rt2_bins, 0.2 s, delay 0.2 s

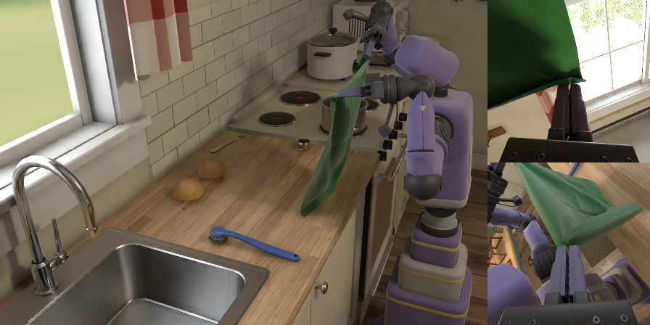R 266 30 378, 3 83 -55, 72 -40 -57, 1. L 238 377 370, 95 30 -9, -24 89 37, 1. Camera -70 1493 759, 42 -79 -44, -90 -44 -5

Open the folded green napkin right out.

0 117 128 133 131 129 129 255 121 129 134 133 125 126 255
